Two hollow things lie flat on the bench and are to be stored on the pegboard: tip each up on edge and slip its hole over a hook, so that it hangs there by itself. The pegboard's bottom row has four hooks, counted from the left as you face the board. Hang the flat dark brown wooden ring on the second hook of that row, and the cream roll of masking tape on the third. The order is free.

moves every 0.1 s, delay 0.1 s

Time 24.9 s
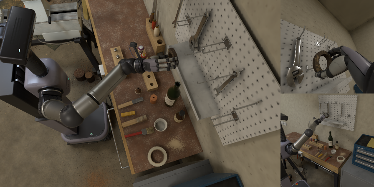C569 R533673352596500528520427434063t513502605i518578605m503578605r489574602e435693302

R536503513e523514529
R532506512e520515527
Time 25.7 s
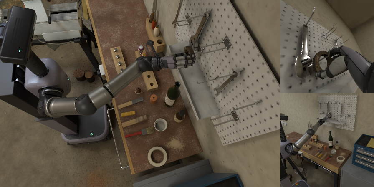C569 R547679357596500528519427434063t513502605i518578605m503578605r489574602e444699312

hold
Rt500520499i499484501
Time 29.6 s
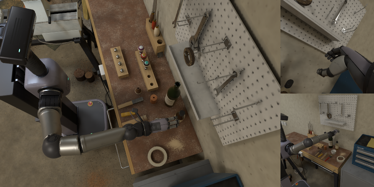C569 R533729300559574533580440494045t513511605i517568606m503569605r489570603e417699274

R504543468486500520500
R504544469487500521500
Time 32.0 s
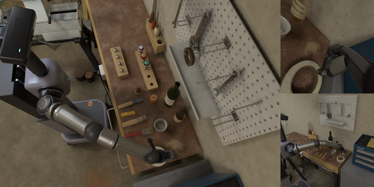C569 R535796269500600500600500509045t513511605i517568606m503569605r489570603e447725289

hold
R499506500
R499514499
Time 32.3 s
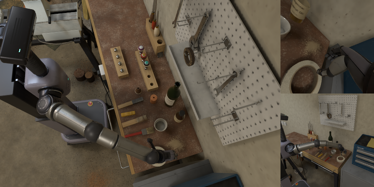C569 R535796269500600500600500509045t513511605i517568606m503569605r489570603e447726289

R499523498500499500500
R498527498
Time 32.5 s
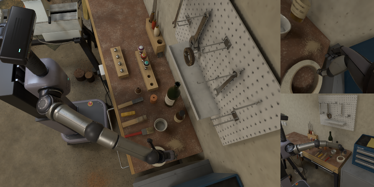C569 R535798269500600500600501509045t513511605i517568606m503569605r489570603e448729289

R498527499
R498524500
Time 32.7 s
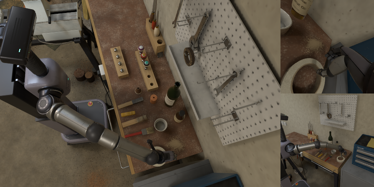C569 R535803268499600500600501509045t513511605i517568606m503569605r489570603e448732289

R499518501
R498514501
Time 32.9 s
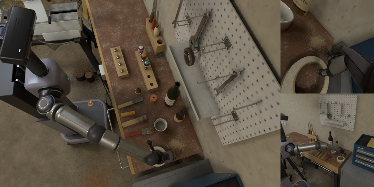C569 R535808268499600500600501509045t513511605i517568606m503569605r489570603e448735289

R499508501
hold
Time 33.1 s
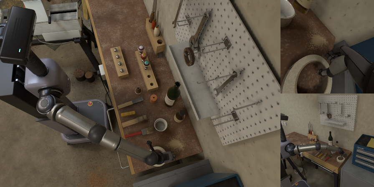C569 R535810268499600500600501509045t513511605i517568606m503569605r489570603e449737289

hold
hold
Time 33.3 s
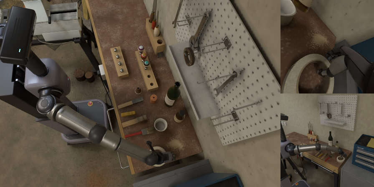C569 R535811268499600500600501509045t513511605i517568606m503569605r489570603e449737289

Rt500504500i500496500m500496500r500496500
Rt500505500i500495500m500495500r500495500
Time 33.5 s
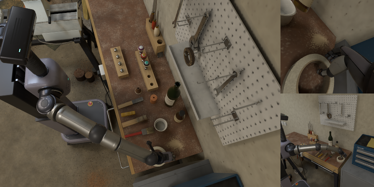C569 R535811268499600500600501509044t513511605i517568606m503568605r489569603e449737289

Rm500495500r500495500
Rt500504500i500494500m500495500r500495500
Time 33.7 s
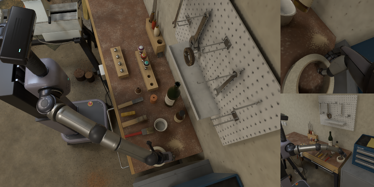C569 R535811268499600500600501509037t513514605i517564606m503565605r489565603e449737289

Rt500504500i500494500m500495500r500494500
Rt500504500i500494500m500495500r500494499
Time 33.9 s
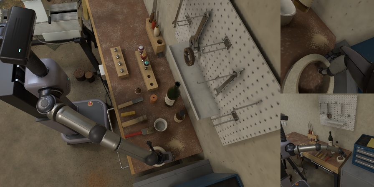C569 R535811268499600500600501509032t513516605i517561606m503562605r489562603e449737289

Rt500504500i500494500m500495500r500494499
Rt500505500i500494500m500495500r500494500
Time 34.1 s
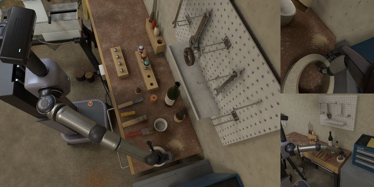C569 R535811268499600500600501509027t513519605i517557606m503559605r489559602e449737289

Rt500505500i500494500m500495500
Rt500505500i500494500m500495500r500495500
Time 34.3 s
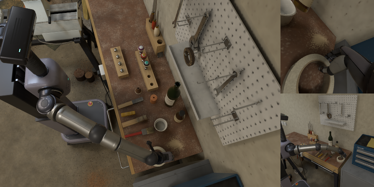C569 R535811268499600500600501509021t513521605i517554606m503556605r489555602e449737289

Rt500505500i500494500m500495500r500495500
Rt500505500i500494500m500495500r500494500
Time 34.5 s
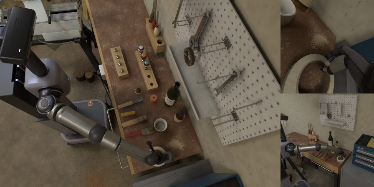C569 R535811268499600500600501509016t513523605i517551606m503553605r489553602e449737289

Rt500501500i500498500m500495500r500495500
Ri500499499m500495500r500494500
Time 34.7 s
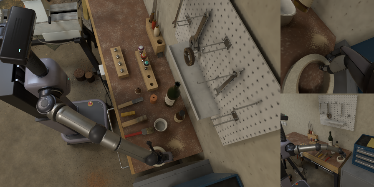C569 R535811268500600500600500509013t513524605i517550607m503550605r489549602e449737289

Rt500500499m500494500r500494500
Rt500509498i500493498m500499499r500494500
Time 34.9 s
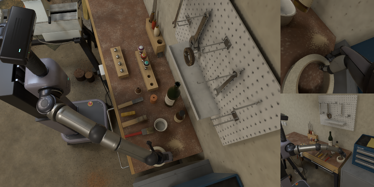C569 R535811268500600500600501509014t513523605i517550606m503548606r489546602e449737289

R498498501t501518495i500489497m500498498
R499492501t502526491i499485495m500496497
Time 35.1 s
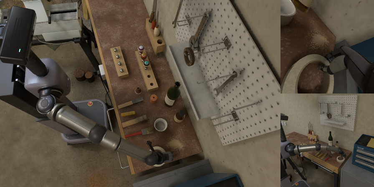C569 R535811268499600500600501509012t513524605i518548606m503548605r489543603e449737289

R499483501t502526490i499485494m500495497r501496498
R500468501m501494497r501495498
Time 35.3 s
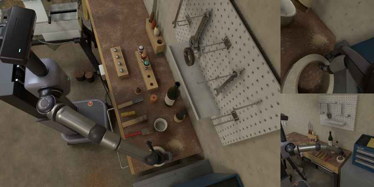C569 R535809268500600500600500509011t513525605i518548606m503548605r489543603e448736289

R500455502i499484493
R502443505503502496500
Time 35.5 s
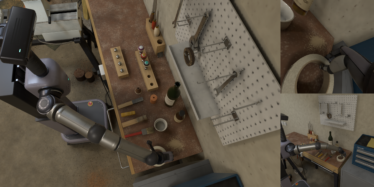C569 R535803268500600500600500509010t513525605i519548606m504548605r489543603e448731288

R504437509506503492500
R506434512510505487500
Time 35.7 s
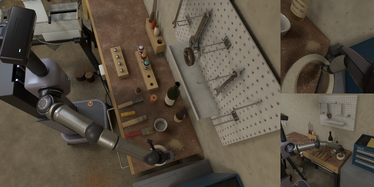C569 R536793269504600503600496508010t513525605i518548606m504548605r489543603e446724288

R507432515512505485500
R508433518514505483500
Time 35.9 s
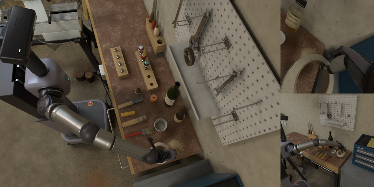C569 R538781272512599509599487504010t513525605i518548606m504548605r489543603e442717286

R507436519514505482500
R506439520515505481500
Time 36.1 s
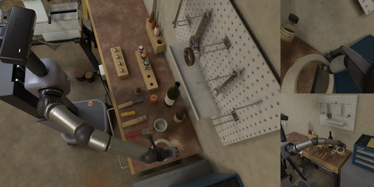C569 R539770275523596516597477500010t513525605i518548606m504548605r489543603e438712283

R505441520515505481500
R503443519516505482500
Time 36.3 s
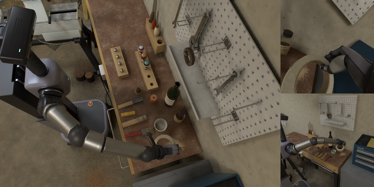C569 R541760278534591524594466494010t513525605i518548606m504548605r489543603e434709281

R502445519516505482500
R501447519516505482500
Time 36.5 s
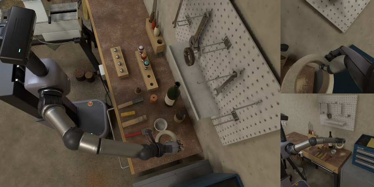C569 R542751282544584531590458488010t513525605i518548606m504548605r489543603e430708278

R500448519516506483500
R499449519516506483500m500496498
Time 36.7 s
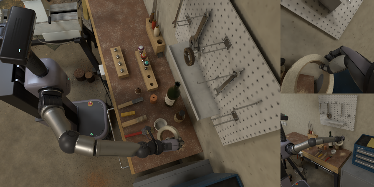C569 R543742285554576536584450481010t513525605i518548606m504548605r489543603e427708275

R499448519516507484500
R498447518517508484500
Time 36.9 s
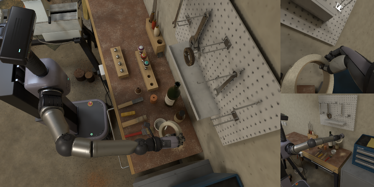C569 R543733288562567541578444473010t513525605i518548606m504548605r489543603e424709272

R498447518517509484500
R496446519517510485500e495516489
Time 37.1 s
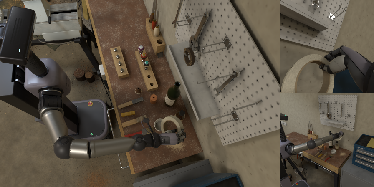C569 R543724291570557544571441463010t513525605i518548606m504548605r489543603e422711270

R494446520516510485500e499514492
R492445520516511486500
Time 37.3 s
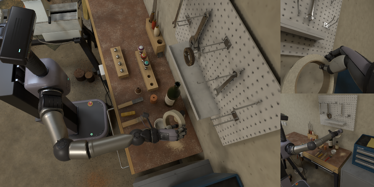C569 R543715295577546544564439453010t513525605i518548606m504548605r489543603e422713268

R491443521516511485500
R491439522516512485500
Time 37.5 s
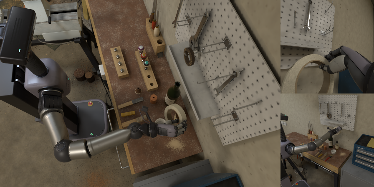C569 R542705297583535543555439443010t513525605i518548606m504548605r489543603e422714268

R491437523516512485500
R490437521515511486500
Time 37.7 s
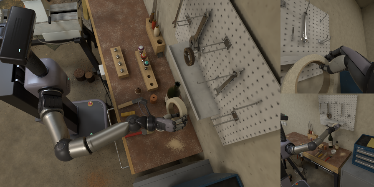C569 R541694301589524539545440434010t513525605i518548606m504548605r489543603e424712270

R490439518514510487500
R490444514511509489500
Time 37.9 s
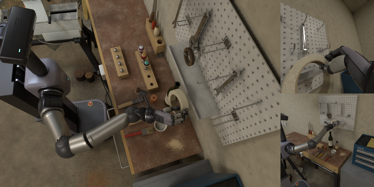C569 R540683304593514535537443427010t513525605i518548606m504548605r489543603e425708273

R490451512509507490500
R492461509506505493500
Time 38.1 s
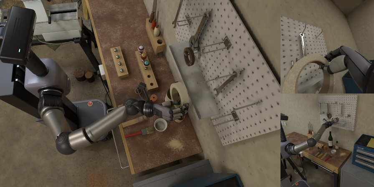C569 R538674306595506531530445422010t513525605i518548606m504548605r489543603e426705276

R494470506504503495500
R497481503503502497500
